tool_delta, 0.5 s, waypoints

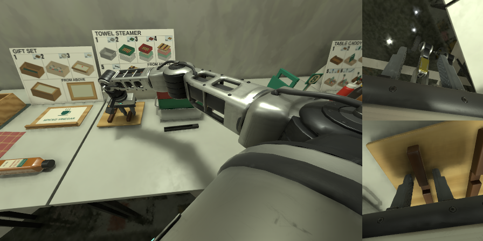R -268 423 466, -2 98 22, -100 0 -8, 35. L -390 224 -29, 0 100 0, 60 0 80, 55. Base. Head -40 46. Camera 457, 0 72 70, 100 0 0

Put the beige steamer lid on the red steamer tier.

R500500500500501499485 L500500500500500499500 B500500500
